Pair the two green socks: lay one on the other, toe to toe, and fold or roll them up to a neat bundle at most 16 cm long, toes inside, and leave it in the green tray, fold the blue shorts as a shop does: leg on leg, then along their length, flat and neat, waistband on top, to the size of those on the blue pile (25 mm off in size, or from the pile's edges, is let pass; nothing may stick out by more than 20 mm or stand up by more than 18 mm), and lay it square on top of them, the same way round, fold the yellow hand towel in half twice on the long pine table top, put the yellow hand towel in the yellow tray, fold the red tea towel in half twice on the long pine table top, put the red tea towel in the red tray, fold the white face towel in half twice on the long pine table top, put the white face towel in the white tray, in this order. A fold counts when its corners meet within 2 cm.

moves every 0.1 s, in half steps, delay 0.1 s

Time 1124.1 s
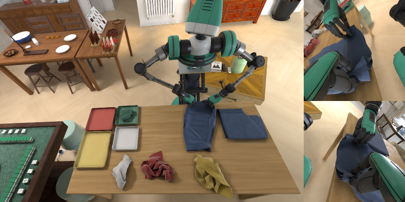C552 R559762445509600497596491473001t514539624i521553626m504557625r488548622l472550609e460693488 L604766443493600498598507521002t514461623i516443625m504445625r487449622l473449609e695707499

R497484493 L505466492502498499500
R498488494 L504474494
R499492496i497476489 L503482497500498500500
hold
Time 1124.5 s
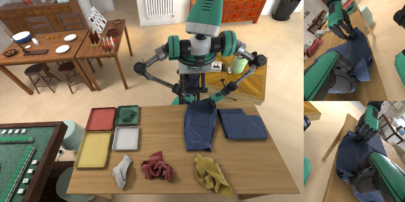C552 R559759444509600497596491473001t514539624i521553626m504557625r488548622l472550609e460691488 L605760442493600499597507522002t514460623i516442625m504445625r487449622l473449609e696704498

hold
Rt506534483m500490496
hold
Rl500499500
hold
R498498501 L502498499
R499494496501500502500 L501492497
R497486493501502502500 L500486494499498498500
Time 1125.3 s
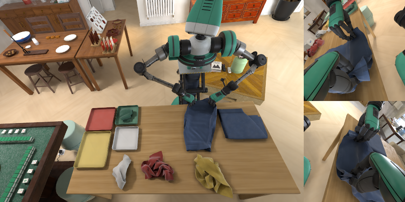C552 R559759444509600497596491473001t514539624i522552626m503558625r488548622l472549610e460691488 L605759442492600499597508523002t514460623i516442625m504445625r487449622l473449609e697704498

R498474484501504502500 L499474485502494499500
R497462474501504502500 L497462475502492499500
R496454461503504501500 L497454465502494499500m501510495e494496472
R494452449505504502500 L495452453503496501500
